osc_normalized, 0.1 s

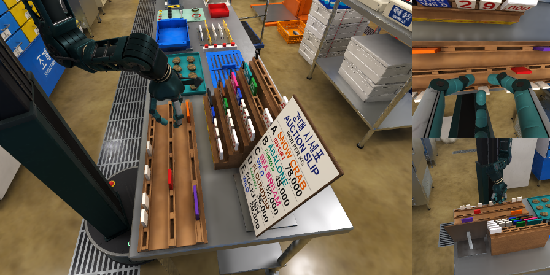R 256 -195 937, -6 -14 -99, -79 -60 13, 28, tips 0 -22 152, 20 11 152, -19 11 152. Base. Camera 115 -682 1411, 31 58 -75, 87 -49 -3

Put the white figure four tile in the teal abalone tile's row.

[-0.129, 0.017, -0.063, -0.003, -0.001, -0.013, 0.62, 0.000, 0.000, 0.000, 0.000, 0.000, 0.000, 0.000, 0.000, 0.000, 0.000, 0.000, 0.000]
